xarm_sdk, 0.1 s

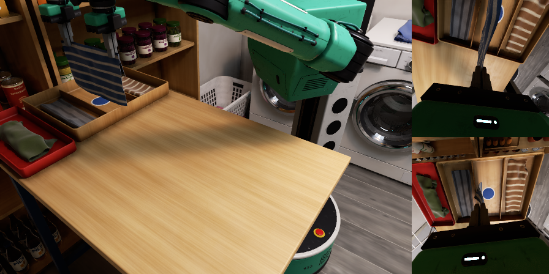R 759 -231 229, 0 0 -100, -77 -64 0, 2. L 632 -79 227, -1 0 -100, -77 -64 0, 2. Base. Camera 649 854 551, -26 -77 -58, -95 32 -1
right.set_servo_cartesian([758.9, -231.4, 228.6, -179.8, 0.2, -50.1])
right.set_gripper_position(17)
left.set_servo_cartesian([631.6, -79.4, 227.5, 179.8, 0.4, -50.1])
left.set_gripper_position(18)
base.move(0.0, 0.0, 0.0)

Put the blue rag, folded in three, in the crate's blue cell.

right.set_servo_cartesian([759.2, -231.0, 228.7, -180.0, 0.0, -50.1])
right.set_gripper_position(0)
left.set_servo_cartesian([631.8, -78.8, 227.5, 179.8, 0.3, -50.1])
left.set_gripper_position(0)
base.move(-1.0, -0.3, -3.5)
